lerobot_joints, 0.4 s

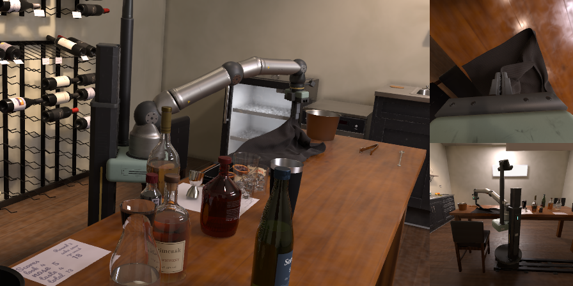R joints -14 57 26 36 -22 85 -1, 701 270 903, 7 3 -100, 51 -86 1, 3. Torso joints 369. Base. Camera 69 -2072 1331, 11 97 -24, 99 -10 8
{"j1.pos": -14.0, "j2.pos": 57.4, "j3.pos": 26.3, "j4.pos": 36.4, "j5.pos": -22.2, "j6.pos": 84.7, "j7.pos": -1.4, "grip.pos": 2, "t1.pos": 369.4, "forward.pos": 0.0, "left.pos": 0.0, "turn_left.pos": 0.0}

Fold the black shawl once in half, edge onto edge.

{"j1.pos": -19.0, "j2.pos": 60.8, "j3.pos": 26.2, "j4.pos": 35.8, "j5.pos": -22.5, "j6.pos": 83.9, "j7.pos": -1.4, "grip.pos": 5, "t1.pos": 369.3, "forward.pos": 0.0, "left.pos": 0.1, "turn_left.pos": 0.0}
